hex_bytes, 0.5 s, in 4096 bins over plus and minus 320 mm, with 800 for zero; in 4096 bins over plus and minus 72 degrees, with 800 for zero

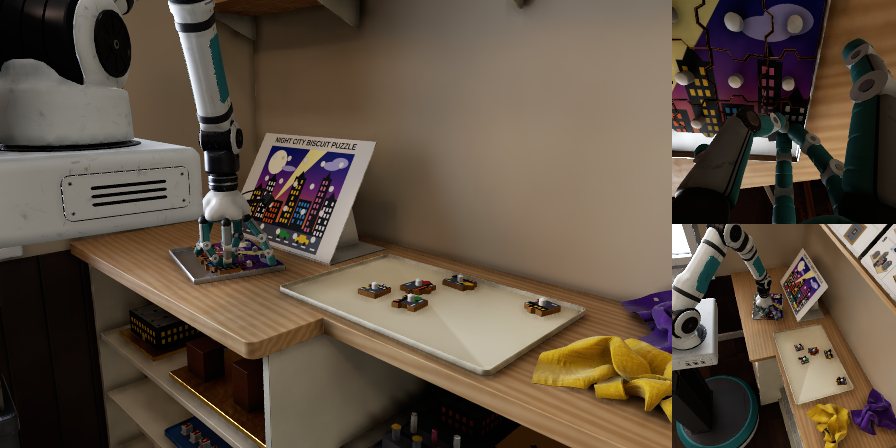R -228 336 1091, 0 100 0, -37 0 -93, 7, tips 0 -11 146, 89 -29 145, 7 10 146, -7 9 146, -95 -31 143. Base. Camera 371, 0 23 97, 100 0 0

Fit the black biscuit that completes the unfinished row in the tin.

8007F98288047FE7F8FFF800800800800800800800800800800800800800800800800800800
